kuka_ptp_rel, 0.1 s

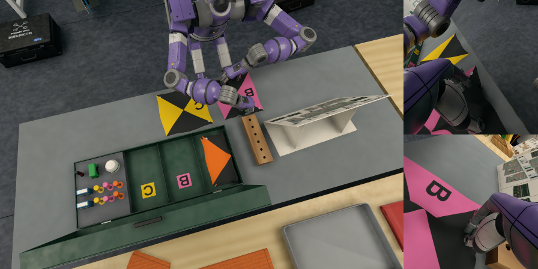R joints 103 24 -56 84 87 -79 -35, 564 3 15, 0 1 -100, 7 100 1, 0, tips 16 42 122, 21 56 124, 4 58 124, -13 54 122. L joints 108 43 -73 129 88 -63 -9, 377 -6 16, 0 -4 -100, 3 100 -4, 62, tips 15 -8 124, 21 -85 125, 4 -85 125, -12 -86 122. Torso joints 257. Base. Camera 1042 -327 1022, -37 8 -93, 26 96 -2

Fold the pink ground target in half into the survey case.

R: GRIP(0.3)
L: PTP_REL {A1 0.04, A2 -0.40, A3 -0.07, A4 -0.11, A5 -0.24, A6 -0.04, A7 0.32}
L: GRIP(40.3)
L: SET_thumb({thumb_x 0.1, thumb_y -2.8, thumb_z 0.0})
L: SET_index({index_x 0.0, index_y 3.6, index_z 0.0})
L: SET_middle({middle_x 0.0, middle_y 3.6, middle_z 0.0})
L: SET_ring({ring_x 0.0, ring_y 4.1, ring_z 0.0})
